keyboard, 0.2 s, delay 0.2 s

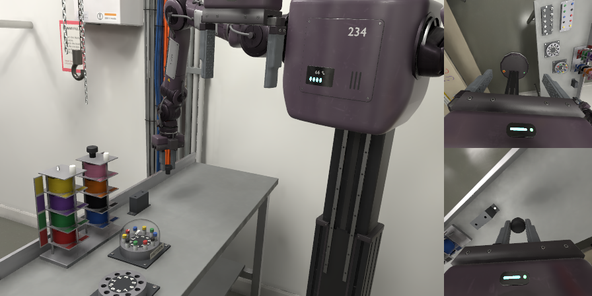R -173 485 1333, 0 100 0, 82 0 58, 30. L 27 61 590, 0 100 0, -77 0 63, 110. Base. Camera 1424, 2 29 96, 100 -6 0

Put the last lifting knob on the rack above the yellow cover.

R> x30 B 33 13 0.6
